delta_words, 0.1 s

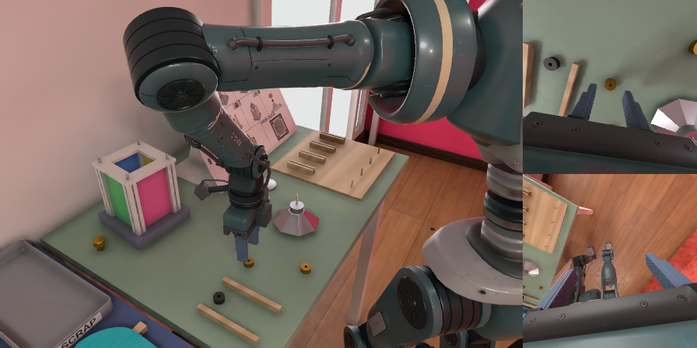R 580 231 910, 0 100 0, 99 0 15, 110. L -28 572 593, 0 100 0, 38 -1 93, 42. Base. Camera 614, 0 55 83, 100 0 0

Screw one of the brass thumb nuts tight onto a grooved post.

L down 2 tipaway 0 open 3 B500500500
